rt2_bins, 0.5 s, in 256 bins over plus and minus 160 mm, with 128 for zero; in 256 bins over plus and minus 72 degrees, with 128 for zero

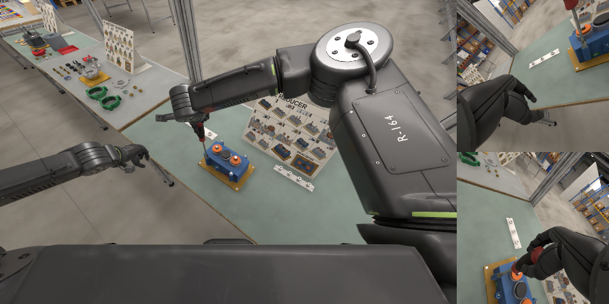R 502 111 1150, 0 0 -100, 100 4 0, 26, tips 13 19 104, 20 56 105, 6 59 105, -8 33 51, -17 33 46. L 421 324 1042, 0 0 -100, -99 17 0, 10, tips 13 -24 105, 13 -56 106, 5 -37 62, -9 -34 55, -18 -33 50. Base. Head 0 56. Camera 125 3 1552, 56 0 -83, 0 -100 0

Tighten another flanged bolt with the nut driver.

0 127 124 127 128 128 128 221 129 132 127 128 126 128 127 125 128 127 129 126 128 130 127 128 128 128 128 128 128 225 128 128 128 128 128 128 128 128 128 128 128 128 128 128 128 128 128 128 128 128
